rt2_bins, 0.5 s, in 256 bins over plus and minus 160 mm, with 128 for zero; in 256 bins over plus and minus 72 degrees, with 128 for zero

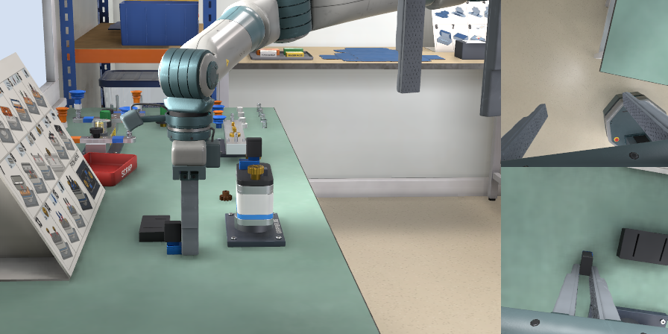R 749 -28 14, 0 0 -100, -34 -94 0, 17. L 622 403 307, 0 0 -100, 0 -100 0, 128. Base. Camera 1125 1062 439, -39 -89 -26, -92 40 1

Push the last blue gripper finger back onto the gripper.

0 129 128 132 128 128 128 235 128 128 128 128 128 128 0 128 128 128
